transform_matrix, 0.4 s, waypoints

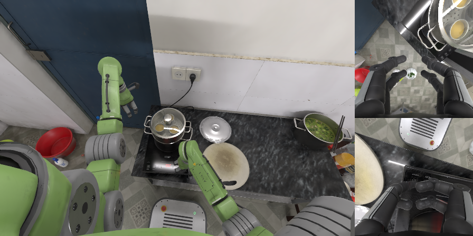R 337 -10 838, 0 0 -100, -31 95 0, 0, tips 0 0 147, 18 11 108, -18 11 108, -18 -11 108. L 523 307 1063, -5 -6 -100, -69 -72 8, 31, tips 18 24 147, 18 -24 147, -18 -23 146, -18 24 147. Base. Camera 104 11 1670, 55 7 -83, 12 -99 0
right matrix: -0.951 -0.310 0.003 0.337 -0.310 0.951 0.002 -0.010 -0.003 0.001 -1.000 0.838; gripper: 0.000; thumb: 0.000 0.000 0.147; index: 0.018 0.011 0.108; middle: -0.018 0.011 0.108; ring: -0.018 -0.011 0.108
left matrix: 0.720 -0.692 -0.048 0.523 -0.693 -0.718 -0.060 0.307 0.007 0.077 -0.997 1.063; gripper: 0.031; thumb: 0.018 0.024 0.147; index: 0.018 -0.024 0.147; middle: -0.018 -0.023 0.146; ring: -0.018 0.024 0.147
base: 0.000 0.000 0.000

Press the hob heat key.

right matrix: -0.953 -0.301 -0.008 0.339 -0.301 0.953 0.002 -0.016 0.007 0.005 -1.000 0.876; thumb: 0.000 -0.001 0.147; index: 0.018 0.011 0.109
left matrix: 0.720 -0.692 -0.048 0.522 -0.693 -0.718 -0.059 0.307 0.007 0.076 -0.997 1.064; middle: -0.018 -0.024 0.147; ring: -0.018 0.025 0.146
base: 0.000 -0.001 0.000
